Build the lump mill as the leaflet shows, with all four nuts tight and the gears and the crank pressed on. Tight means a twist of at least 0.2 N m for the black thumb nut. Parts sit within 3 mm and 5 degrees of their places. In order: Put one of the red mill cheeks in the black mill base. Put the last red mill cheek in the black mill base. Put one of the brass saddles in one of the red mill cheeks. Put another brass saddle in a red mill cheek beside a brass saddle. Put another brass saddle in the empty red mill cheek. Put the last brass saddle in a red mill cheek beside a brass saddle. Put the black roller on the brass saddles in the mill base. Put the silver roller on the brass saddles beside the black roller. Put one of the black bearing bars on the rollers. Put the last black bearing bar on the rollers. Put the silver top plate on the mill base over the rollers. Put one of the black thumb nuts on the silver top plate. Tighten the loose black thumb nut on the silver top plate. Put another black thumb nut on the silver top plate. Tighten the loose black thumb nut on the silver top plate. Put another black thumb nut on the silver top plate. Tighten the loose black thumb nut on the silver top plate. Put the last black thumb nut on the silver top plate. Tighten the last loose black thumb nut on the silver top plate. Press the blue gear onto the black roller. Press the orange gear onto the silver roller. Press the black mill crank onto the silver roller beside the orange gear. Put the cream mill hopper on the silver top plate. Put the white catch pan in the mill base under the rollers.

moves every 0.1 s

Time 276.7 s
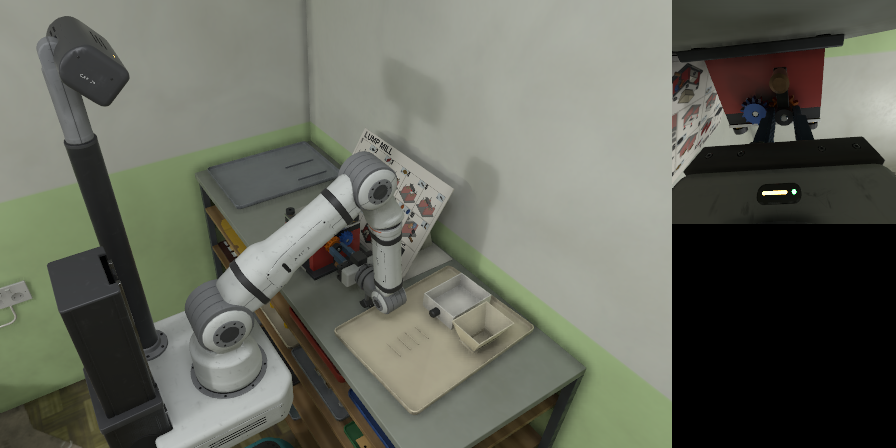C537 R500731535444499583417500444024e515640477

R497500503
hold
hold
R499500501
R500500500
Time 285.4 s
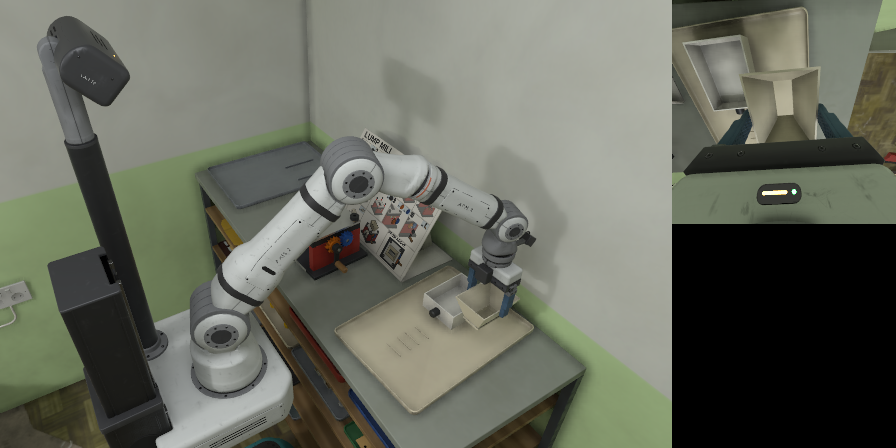C537 R587716470499600499555500417089e506618450

R478455520500499500500
R468460530500493501500
R460471537500486502500
R455482541500481502500
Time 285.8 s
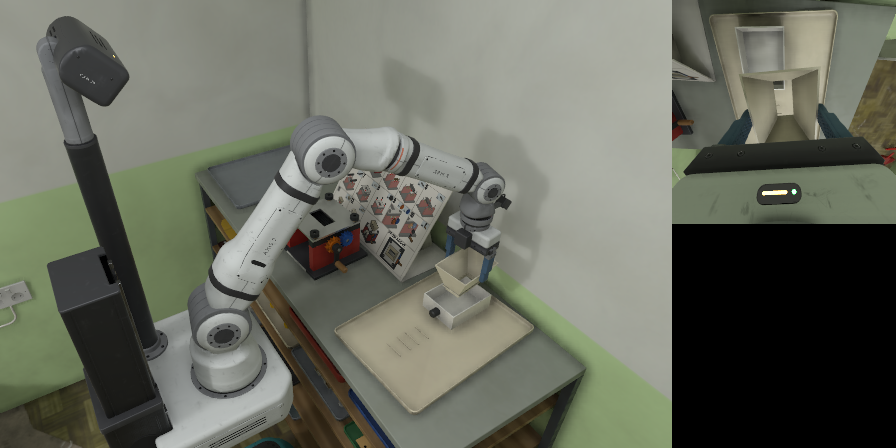C537 R573702483499600499566500425089e493609453

R452490544500477502500
R451496545501474503500
R451498545501473503500
R451500545501471503500
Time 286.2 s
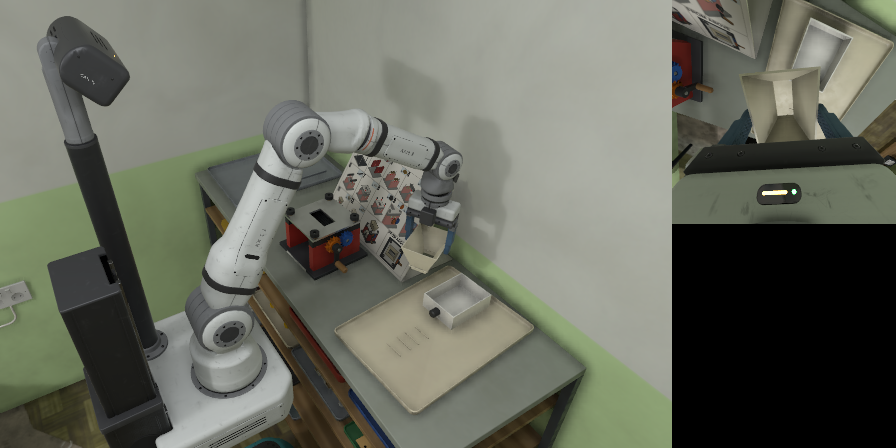C537 R552700502496600498589503454089e482604458

R451500546501470503500
R451501546502469504500
R452500545502469504500
R451500544503470504500
